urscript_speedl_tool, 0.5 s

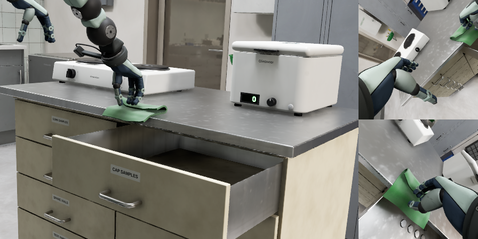R -130 195 1171, 0 100 -1, 63 1 78, 20, tips 13 23 104, 17 55 105, 3 56 105, -10 53 103. L -382 50 1246, 0 100 0, -61 0 -79, 81, tips 13 10 103, 18 -89 104, 3 -89 105, -11 -90 102. Camera 388, 1 20 98, 100 -5 0

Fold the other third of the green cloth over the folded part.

speedl(in_tool([-0.017, 0.003, -0.028, -0.37, 0.06, -0.04]), a=5) # right
rq_move(144) # right
set_thumb([0.000, -0.012, 0.000]) # right
set_index([0.000, 0.012, 0.000]) # right
set_middle([0.000, 0.011, 0.000]) # right
set_ring([0.000, 0.016, 0.000]) # right
speedl(in_tool([0.001, 0.000, 0.000, 0.00, 0.00, 0.00]), a=5) # left
rq_move(0) # left
set_thumb([0.000, 0.000, 0.000]) # left
set_index([0.000, 0.000, 0.000]) # left
set_middle([0.000, 0.000, 0.000]) # left
set_ring([0.000, 0.000, 0.000]) # left
